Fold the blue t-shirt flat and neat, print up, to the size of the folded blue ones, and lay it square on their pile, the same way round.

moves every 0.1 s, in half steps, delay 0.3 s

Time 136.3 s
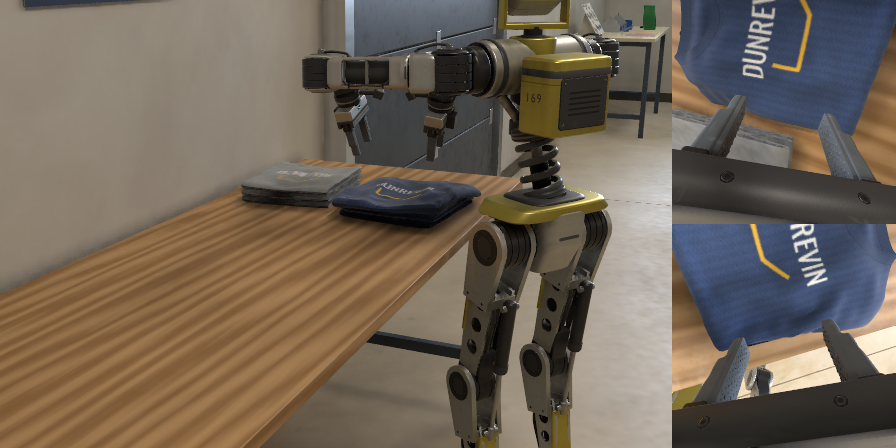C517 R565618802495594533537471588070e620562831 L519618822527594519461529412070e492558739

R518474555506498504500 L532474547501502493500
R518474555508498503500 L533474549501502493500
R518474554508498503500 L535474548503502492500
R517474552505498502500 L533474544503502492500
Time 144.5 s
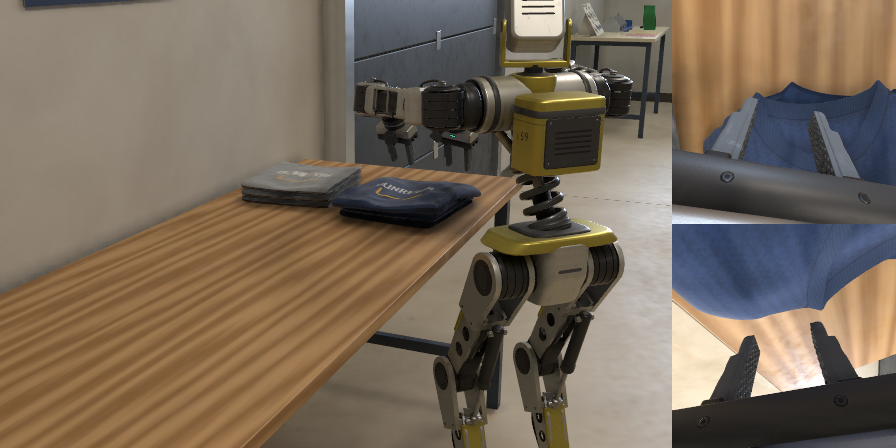C517 R588641856512593534418490557050e652574833 L549641875521591535581504441050e523581786

R495508502499488492500 L492506501497486497500
R496506502499490494500 L495506502497488499500
R498504501498494496500
R500502500499498498500
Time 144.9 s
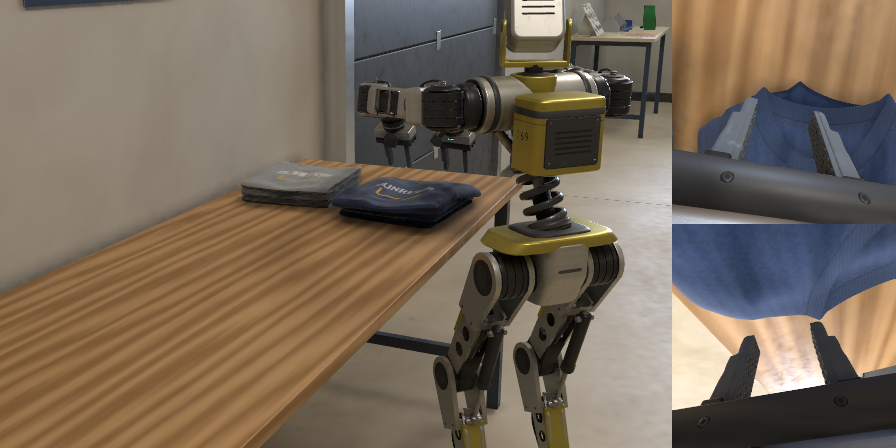C517 R587643857514593534412496548050e649575832 L548643875517592534588501452050e524581786

hold
hold
R500504500500500500496 L499506498500500500496
R502510499 L497512499
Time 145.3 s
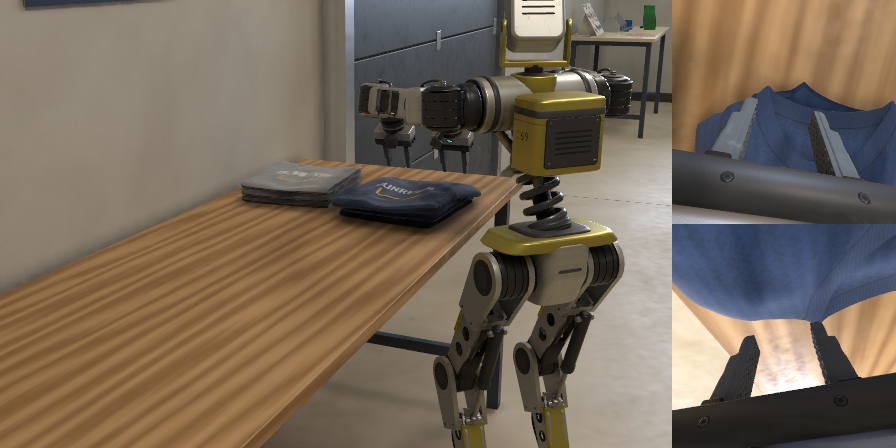C517 R586644857516593533409500542050e647575832 L547644875516593534591500458050e525581787

R504518498 L498518501
R504520498501500502500 L499520503
R504522498 L498522501
R502522499 L497522499
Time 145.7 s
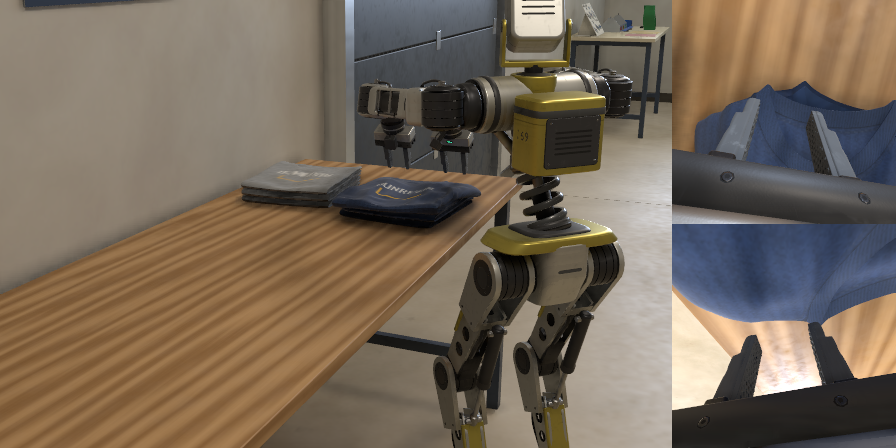C517 R586645857516593534409500542046e647576832 L547645875516593534591500458046e525582787

R501518497 L497520499
R501512497 L498514501
R502508499 L500508500
hold
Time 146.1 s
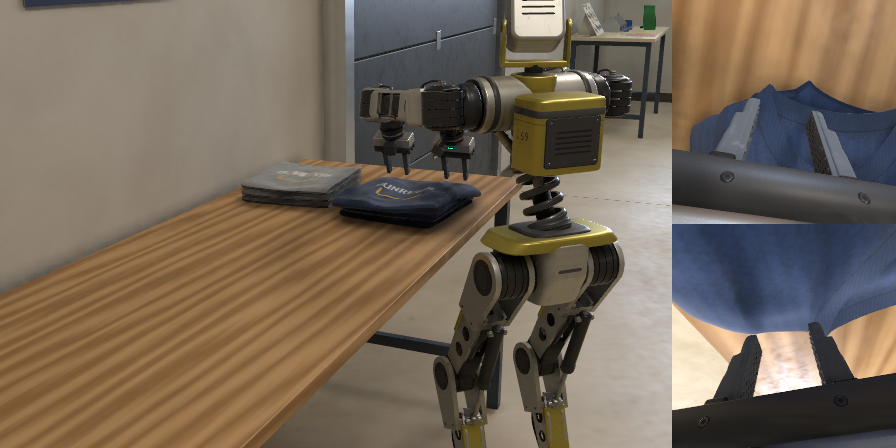C517 R587650857515593534409500542046e648578832 L546650875516593534591500458046e526585787

R500500500 L500500500
hold
hold
R501502502 L501502502
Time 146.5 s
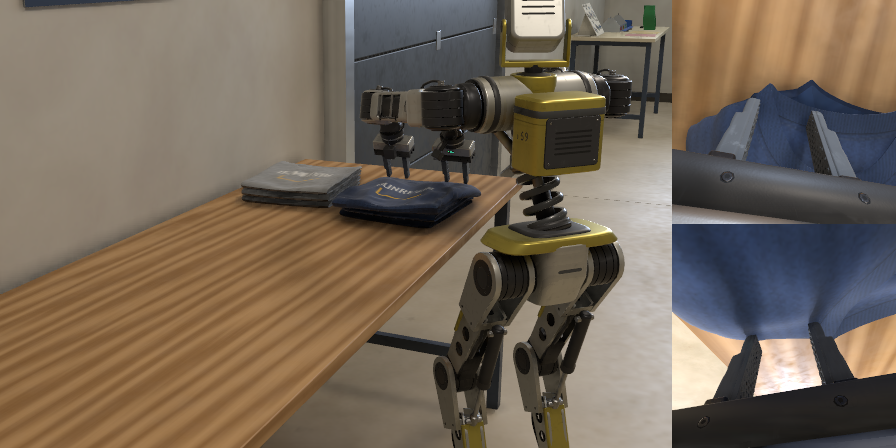C517 R587651856515593534409500542046e648579832 L546652875516593534591500458046e527586787

R501504502
R501508502
R501508502 L500502500
R501506502 L500504500
R502506504 L501504502
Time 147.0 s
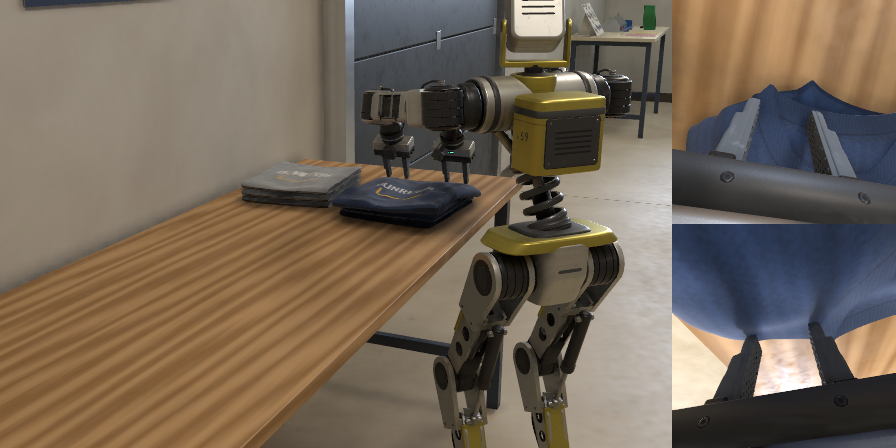C517 R587652856515593534409500542046e648579832 L546652876516593534591500458046e527586787

R502506504
R502506504 L500502500
L500502500
R501506502 L501504502
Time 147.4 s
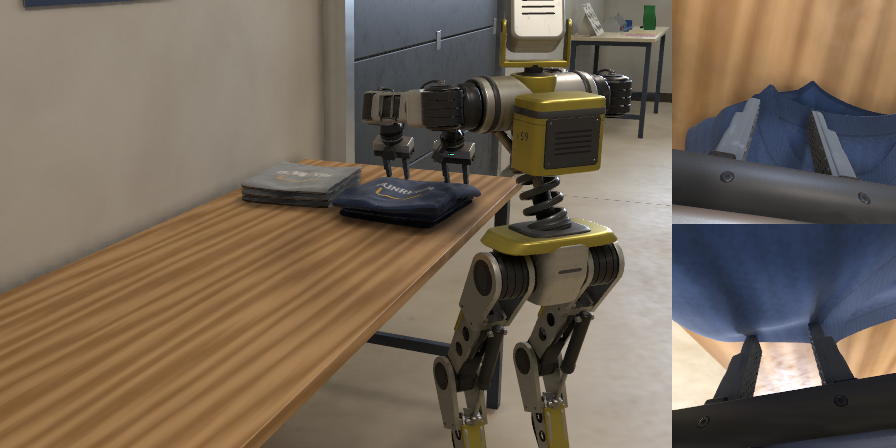C517 R588653857515593534409500542046e648580832 L546652876516593534591500458046e527586787

hold
hold
L498502501
L499504503
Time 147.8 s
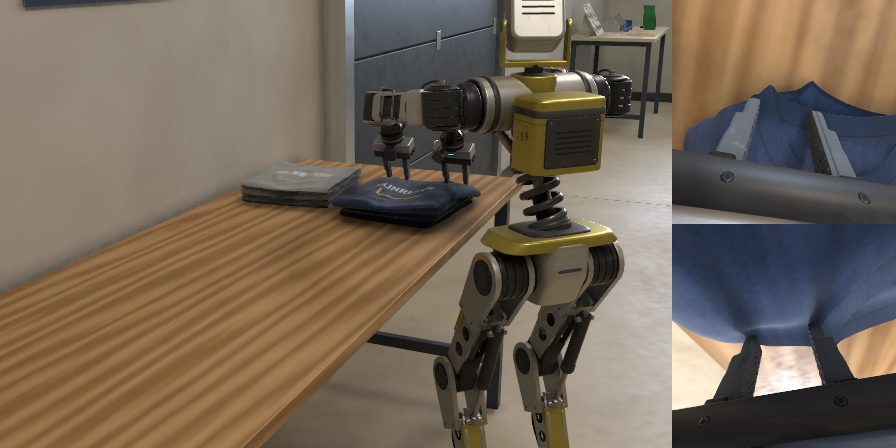C517 R588654857515593534409499542046e648580832 L546653876516593534591500458046e528587788

hold
hold
L500504500
L501504502
hold
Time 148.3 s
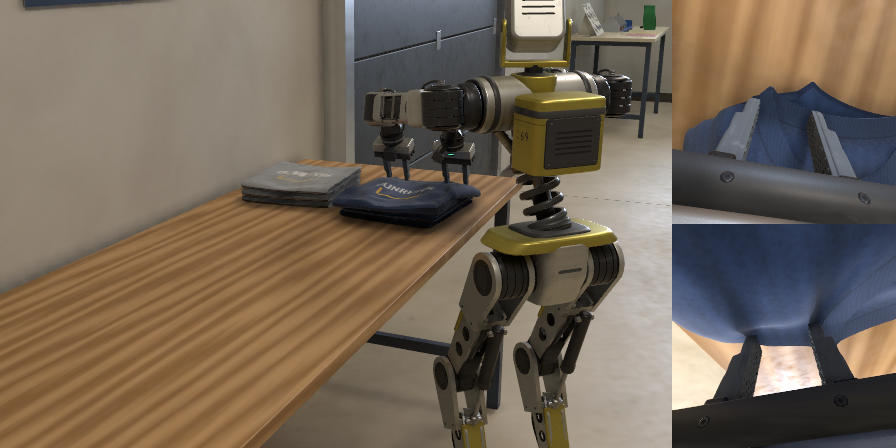C517 R588654857515593534409499542046e647580832 L546653876516593534591500458046e528587788

L501504502
hold
hold
hold
L501506502
hold
hold
L500504500
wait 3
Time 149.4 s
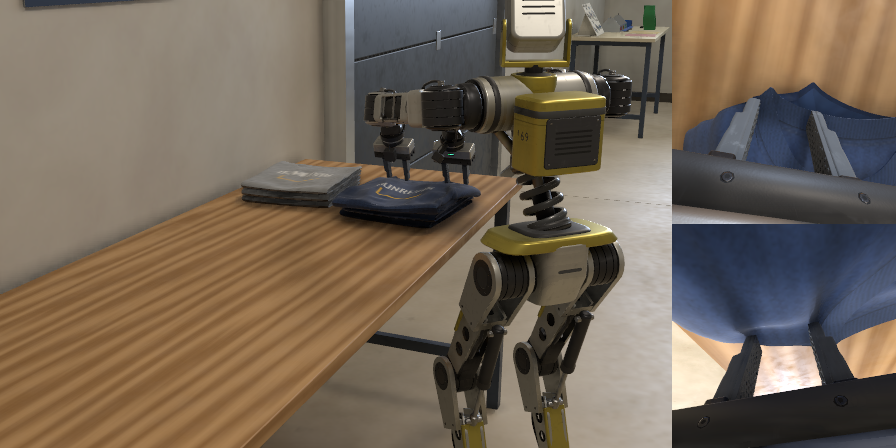C517 R588654857515593534409499542046e647580832 L546654876516593534591500458046e529587788

R502508504 L501506502
hold
hold
hold
L501508502
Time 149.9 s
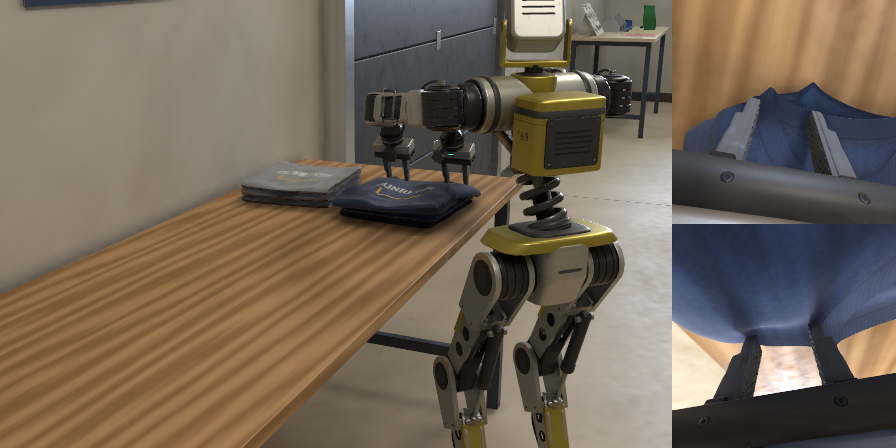C517 R588654857515593534409499542046e647580832 L546654876516593534591500458046e529587788

hold
L503506501
R501508502500500500493 L503506501499500498493
hold
R499508503500500500496 L504506500500500500490
R497508503
R495508504499500498494 L505506498499500498494
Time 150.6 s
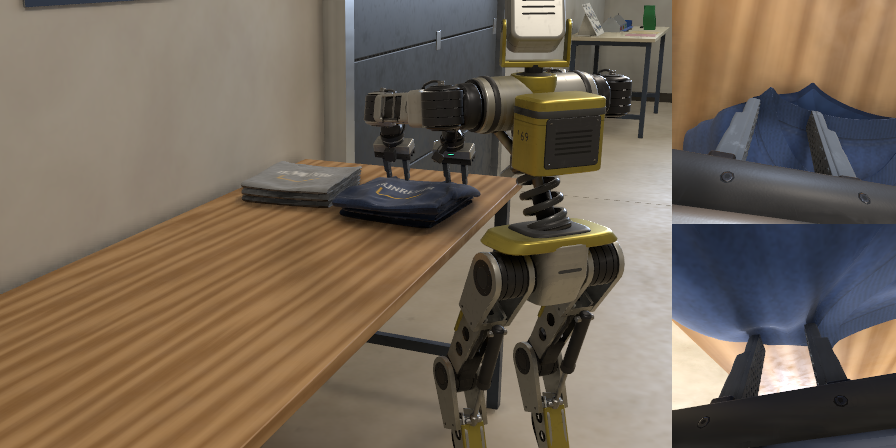C517 R588654857515593534409499542039e648580832 L546654876516593534591500458046e529587788

R495508504 L505506498
R495508504500500500496 L505506498497500499495
R495508502 L505508498
R495506502500500500494 L505508498497502499495
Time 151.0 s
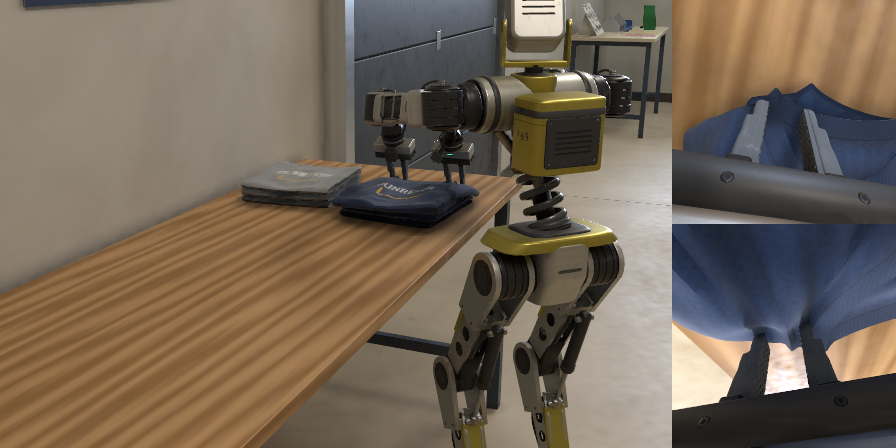C517 R587654858516593534409500542029e647580832 L547654876515592535591501458030e529587788

R493508503 L505508498
R495508502500500500496 L507508497499500498495
R495508502 L509508496
R495506502500500500494 L507508497497500499495
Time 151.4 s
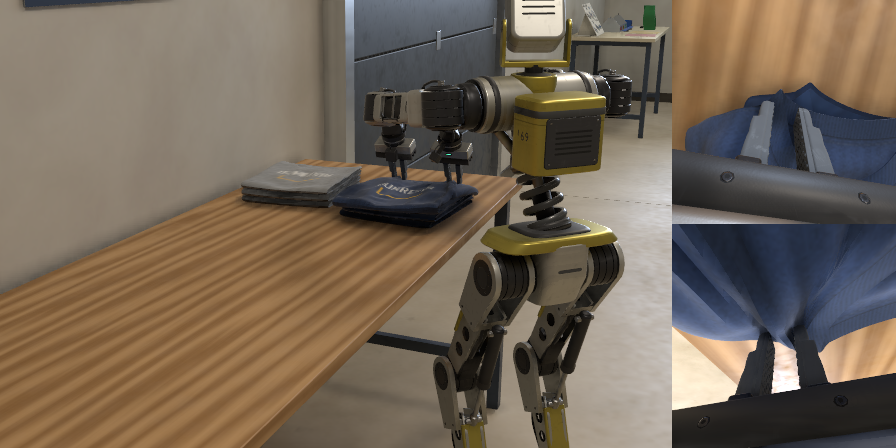C517 R586654858516593534409500542020e646580831 L547654876515593534591500458021e529587788

R495506502 L505508498
R495508502498500501497 L507508497499500498496
R493506503 L507506497
R495506502 L507508497
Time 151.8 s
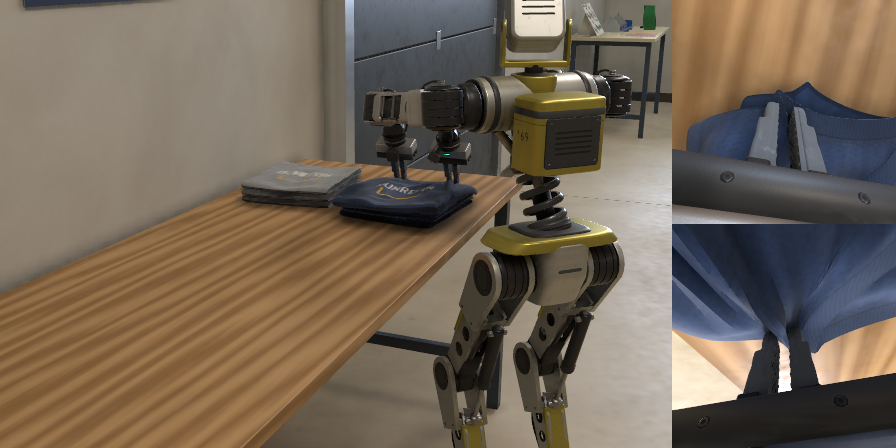C517 R585654859516592535409500543011e645581831 L548654876515593534591501458012e528587788

R496506502500498500503
hold
hold
R498506501500500500497 L504508498497502499505
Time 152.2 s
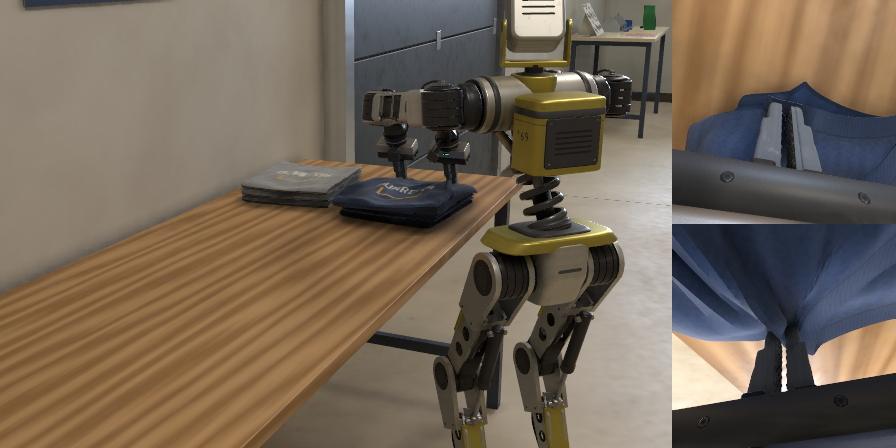C517 R584654859516593534410500543006e644581831 L549654875515592535591501458007e528587787

hold
R500506500500500500505
L500508500500500500496
hold
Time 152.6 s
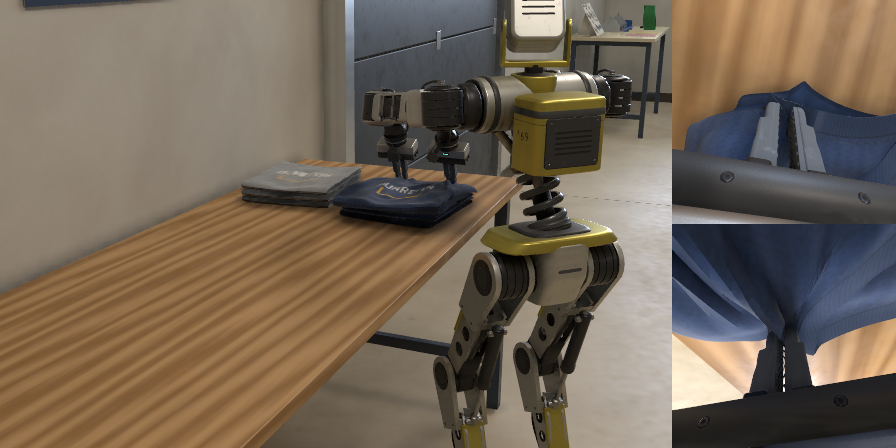C517 R584654859516593535409500542004e644581831 L549654875516593534591500458011e528587787

hold
hold
hold
hold
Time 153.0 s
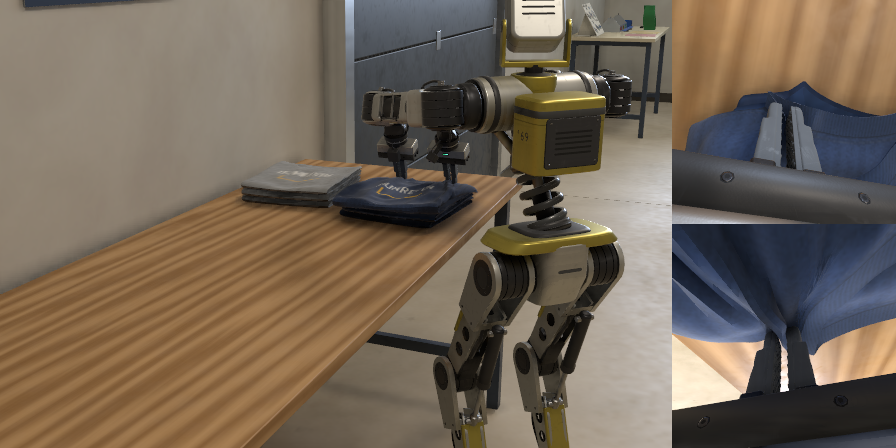C517 R584654859516592535409499542008e644581831 L549654875515593535591501458007e528587787

R500506500498500501495 L502508499497500499495
hold
hold
hold
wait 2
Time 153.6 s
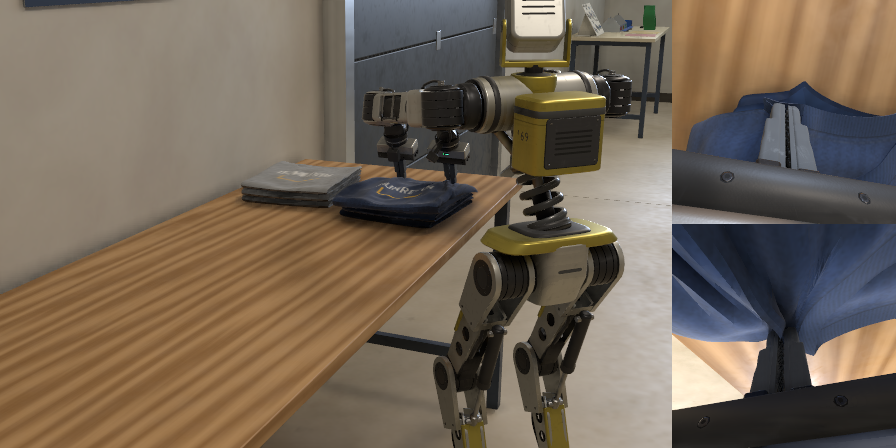C517 R584654859515593534409499542003e644581831 L549654875515593534591501458002e528587788

R498502496499500498500 L503502497499500498500
R498496495501500497500 L502496495500500496500
R495488494 L499488494500500496500
R494480492503498501500 L499480492500500496500
R496478491503498501500 L496476491501500497500
R498478490504500500500 L496478491503502497500
R496476491504500500500 L496476491503502497500
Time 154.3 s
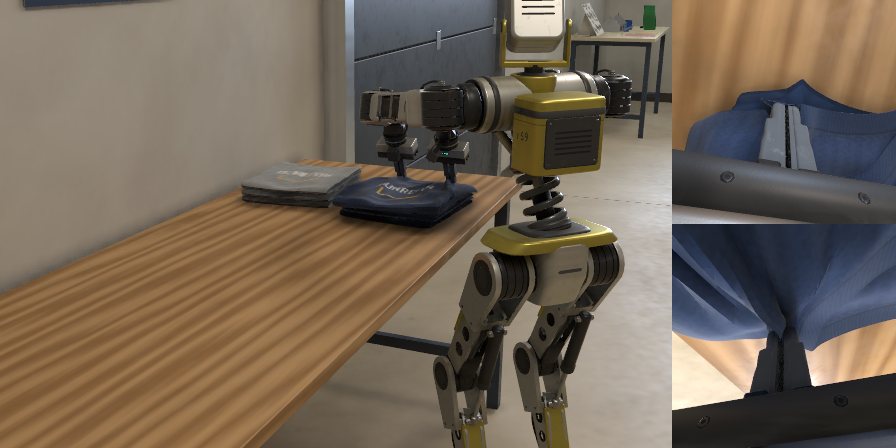C517 R584653858516592535409500542003e643580831 L549653874517592534591499458002e526586787

R495474489504498500500 L496474491
R495476489 L496474491501500497500
R496476491503500501500 L496478491502502495500
R496478491504500500500 L496478491
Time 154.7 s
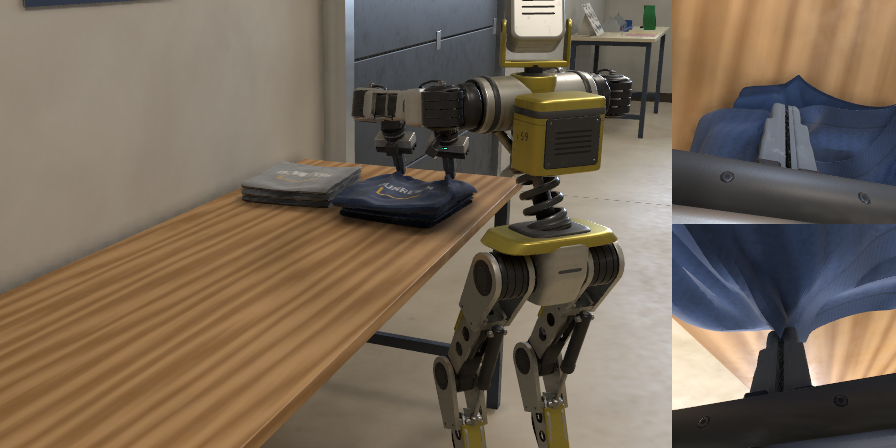C517 R583647856515591538409498541003e644577831 L548647872520591536590497457002e521583784

R497480493 L497480493501500497500
R498484495503498501500 L499484494501500497500
R498488495 L498488495
R498492496
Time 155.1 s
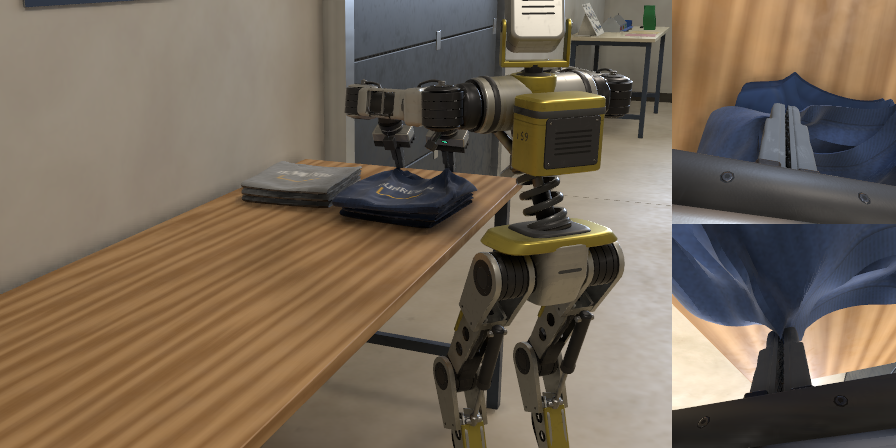C517 R582642854515590540409497541003e644574831 L547642870522590536590495456002e516581782

hold
L502500499
hold
hold
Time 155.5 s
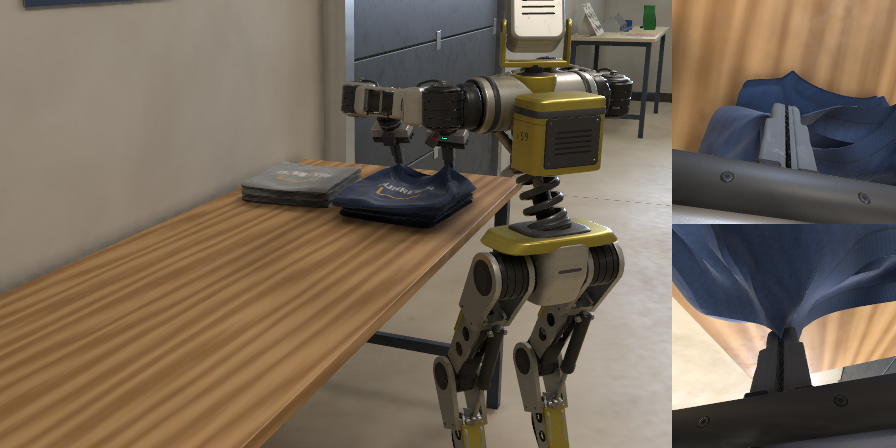C517 R581639853514590542408496540003e644572831 L547639869523590537590495456002e515580780

hold
hold
R498496496502500499500 L498494495502502499500
R498490490503500501500 L494488487
R495484485503500501500 L491482484502500499500
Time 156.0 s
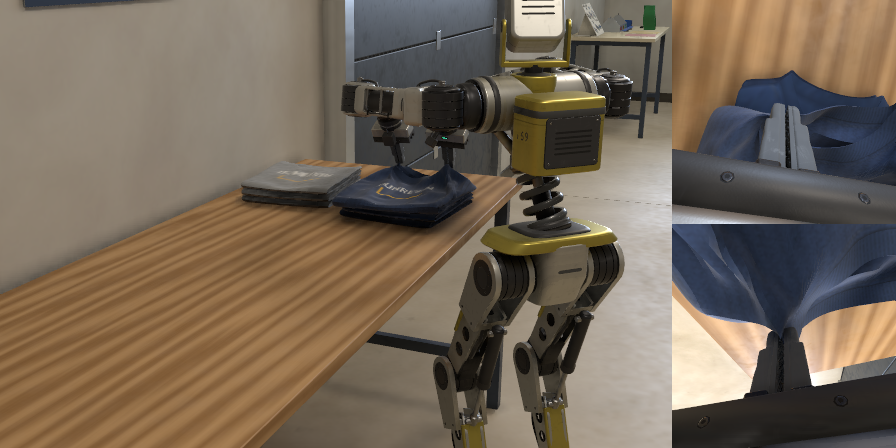C517 R581639853514590541408496540003e644572831 L547639869523590537590495456002e515580780

R494482483 L493482484502500499500
R491480480502500499500 L492480482
R490478478504500498500 L490478478502500499500
R492476477 L489476476504500498500
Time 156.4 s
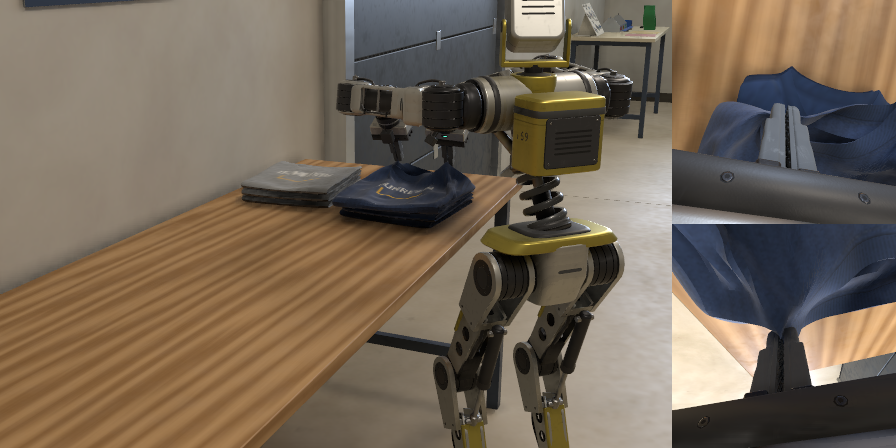C517 R581637851514589543408495540003e644571831 L546636867524589538589495456002e512578778

R491474475502500499500 L489476476503502497500
R490472474504500500500 L489474476
R490472474 L489472474501500497500
R490472474504498498500 L489470474504500498500
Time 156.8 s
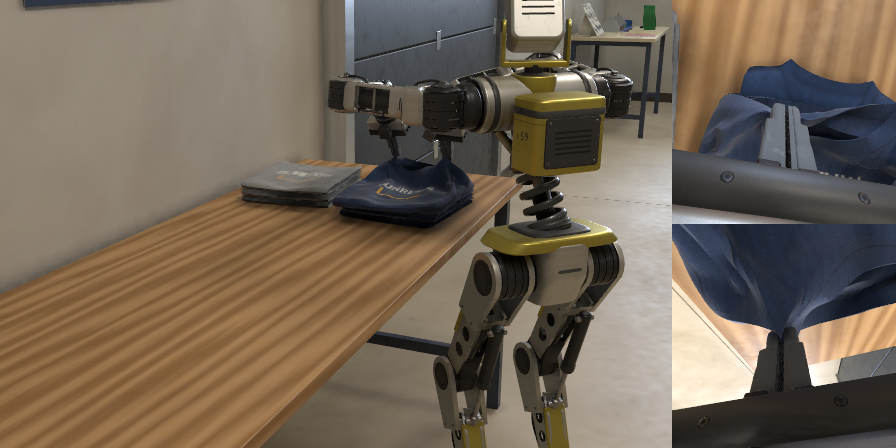C517 R579632846514588544408495540003e641569830 L544632862525588540589495455002e506576773

R490472472 L488472473504500498500
R488472473502500499500 L488472473503500497500
R490472474504500500500 L489472474
R490474474 L489474474501502497500
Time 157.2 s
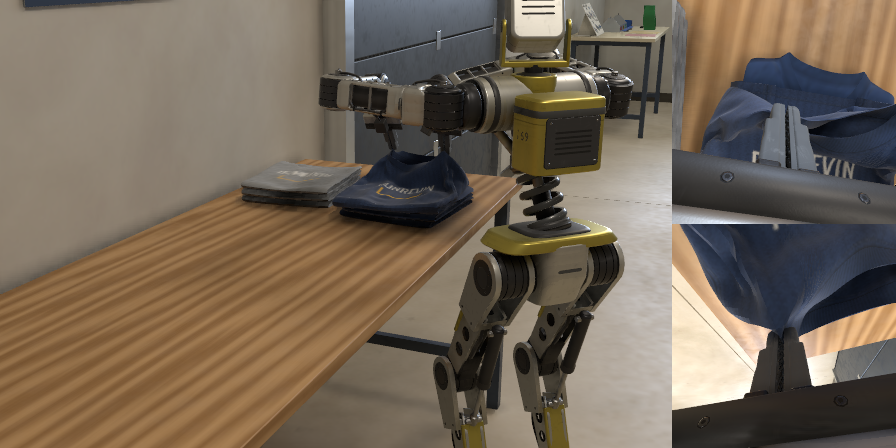C517 R577626840514587547408494539003e639565829 L541626856527587541589494455002e501573768

R491474475502500499500 L489474474
R489476476502500499500 L489474476502502499500
R492478477504500498500e485478487 L491476480504500498500
R493480479e486470484 L492480482
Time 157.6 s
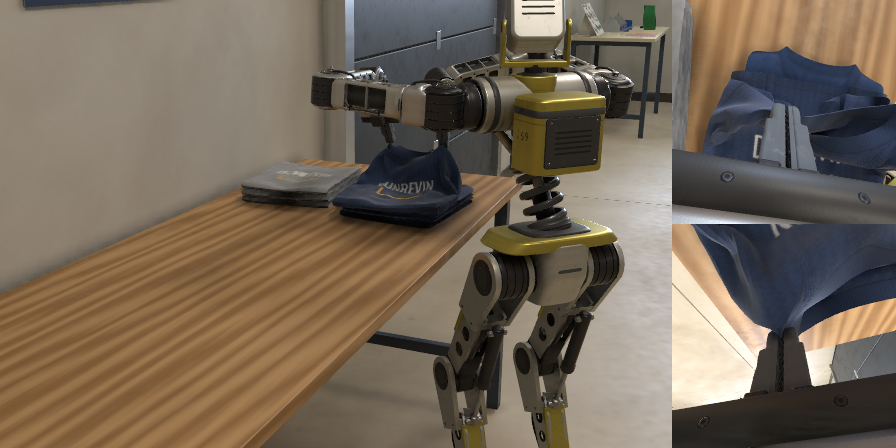C517 R574620834514586549408493539003e636562827 L539620851529586542589493454002e496571761

R492480482502500499500e489472485 L492482482501500497500
R493482485503500501500e491482491 L493484484
R494486487e493490494 L494488487502502499500
L498492495
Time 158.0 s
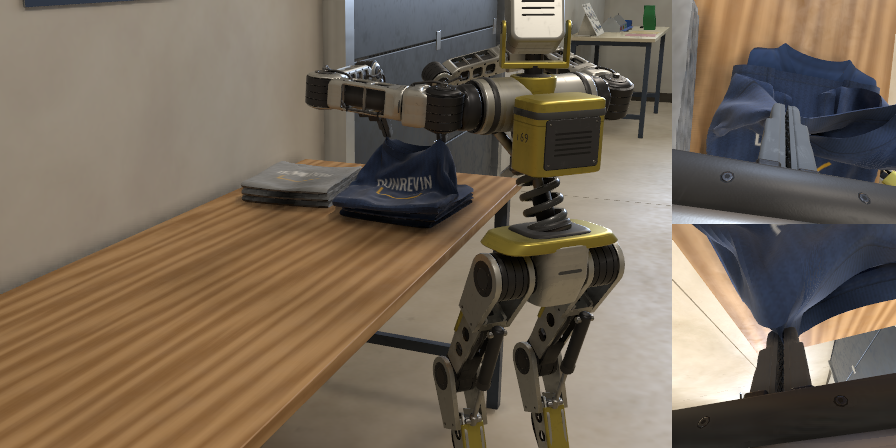C517 R573615829515585551408493538003e632557824 L537615846529585544589493454002e493570756

hold
L500500500
hold
hold
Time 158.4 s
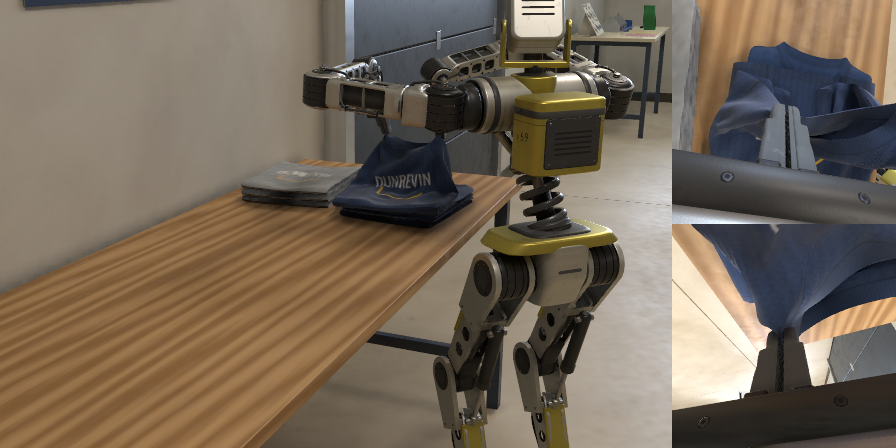C517 R572613827515584552408492538003e631554822 L536612844530584545588493453002e492569753

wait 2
R499492492 L499494492498498501500
R495484485500498500500e495478489 L496486486
R493478479498498501500e494466483 L494480481496500502500
R493478479496500502500e493474485 L493478479
R492478477496500502500e493484490 L492476477496500502500
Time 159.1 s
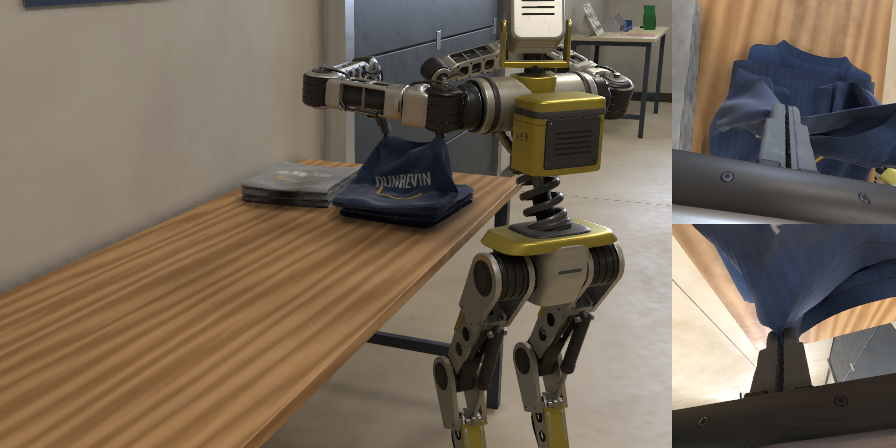C517 R571612826514584552408492538003e631554822 L535612843530585544589493454002e492569752

R491476475496500502500 L490476474495500502500
R490472472495500502500 L490474472495500502500
R489472470493500503500e494474483 L491474469495500502500
R490472467493500503500e494466476 L490472467493500503500
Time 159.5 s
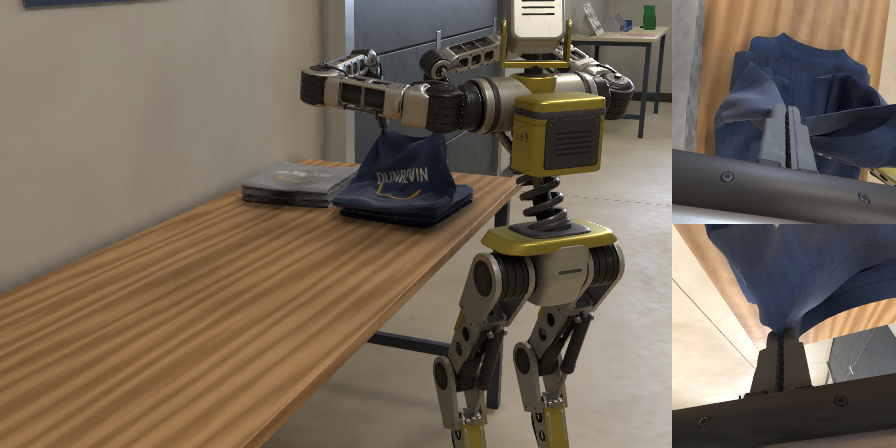C517 R570607822513586550408492538003e629549819 L534607838529586542589493454002e491567749

R488472464493500503500e494474481 L487470466493500503500
R486472465491500504500 L487470466491500504500
R486472465491500504500 L488472464491500504500
R487472462491500504500 L487472462491500504500
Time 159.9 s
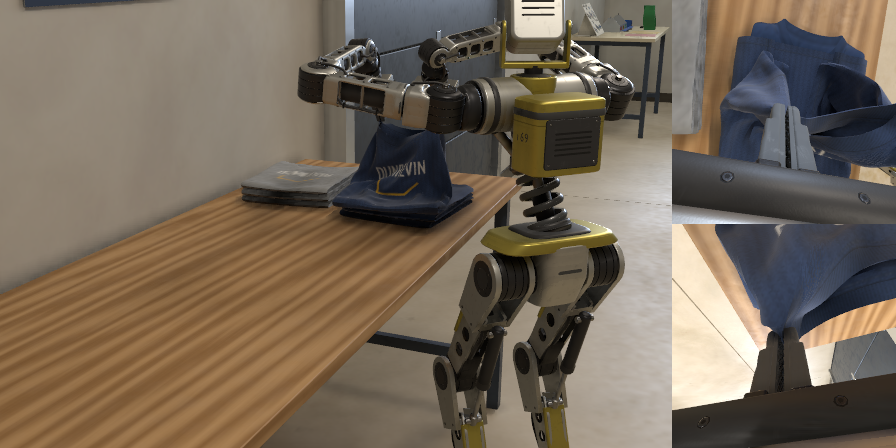C517 R568602816512588546408492538003e628543816 L532602832527588539589493455002e490565746

R486472460491500504500 L485472461488500503500
R485474461489500505500 L485474461489500505500
R485476461489500505500e494482483 L485476463489502505500e500482485
R485476463489500505500e496474477 L485476461487502506500
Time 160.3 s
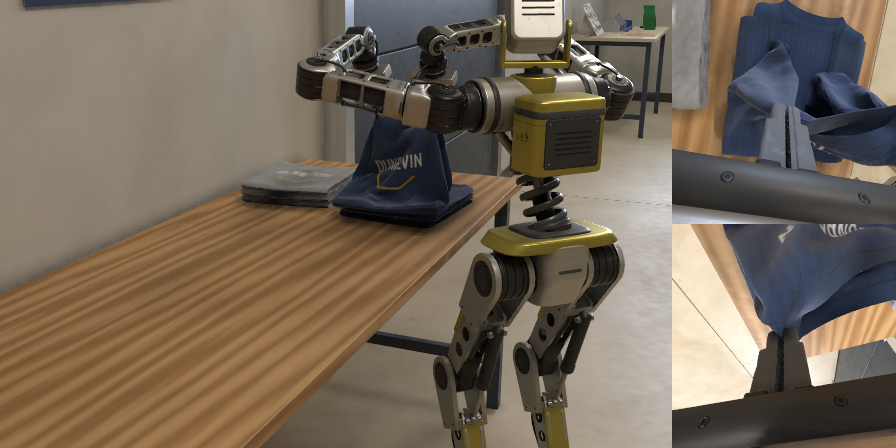C517 R564595807509591540408492539003e626541813 L528594823524592532589492455002e489562742

R485478461487500506500e496480482 L485476461487500506500
R485480461487500506500 L485478463487498506500
R485480463487500506500 L485480463487500506500
R486482465487500506500 L486482465487500506500
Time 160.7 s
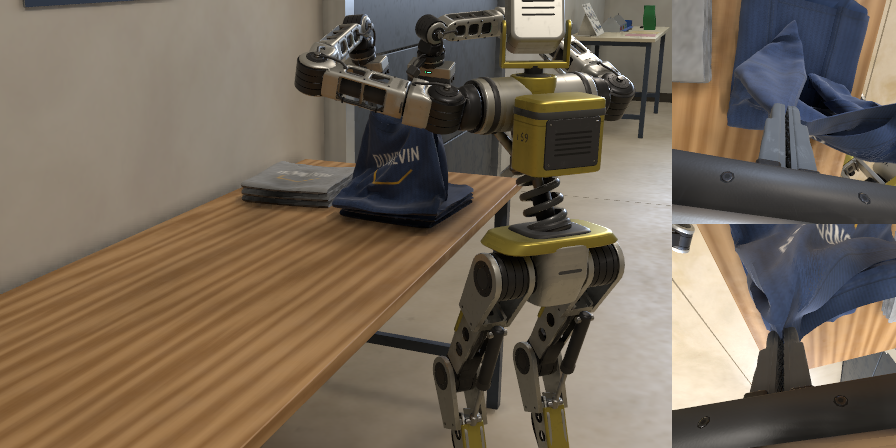C517 R561589798505595532408492540003e625537809 L525589815521595524589492455002e489559738

R487484466485500507500 L487484466485500507500
R488486468485500507500 L488486468485500507500
R487488471487500506500 L489488470487500506500
R487488471490500507500 L488488473489500505500
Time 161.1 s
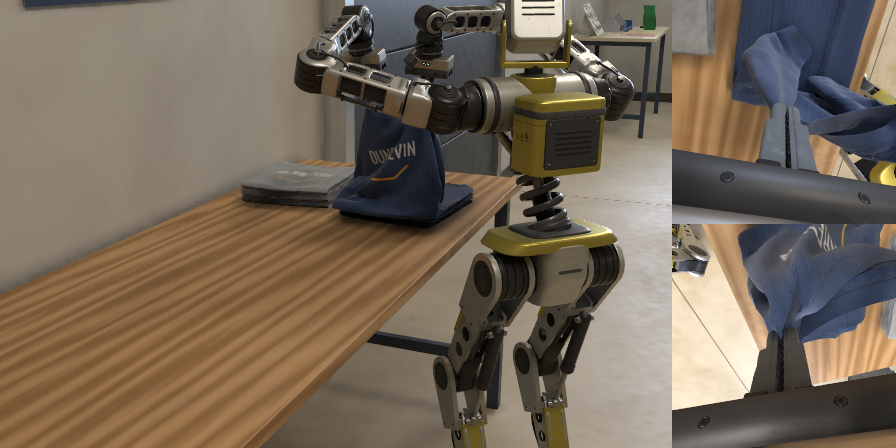C517 R558586791502597524409492540003e623536807 L522585808517597516590491456002e489557736

R490490472490500507500 L489490474489500505500
R492490477491500504500 L491492475489500505500
R492492482491500504500 L494492481491500504500
R495496489 L495496489
